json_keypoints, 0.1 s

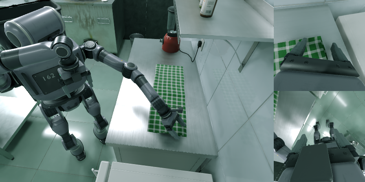R 402 38 1217, 0 0 -100, 0 -100 0, 94. L 743 399 926, 67 25 -70, 35 -94 0, 84. Camera 939 -52 1704, -55 42 -72, 61 79 -1
{"right": {"points": [401.6, 38.1, 1336.9, 401.6, 95.1, 1216.9, 401.5, -18.9, 1216.9]}, "left": {"points": [662.2, 368.8, 1010.0, 760.7, 350.4, 926.0, 724.6, 447.5, 926.3]}}

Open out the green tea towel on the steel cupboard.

{"right": {"points": [401.1, 38.0, 1337.1, 401.3, 95.1, 1217.1, 401.1, -18.9, 1217.1]}, "left": {"points": [658.9, 357.6, 1023.9, 751.8, 359.5, 939.9, 721.2, 424.1, 938.1]}}
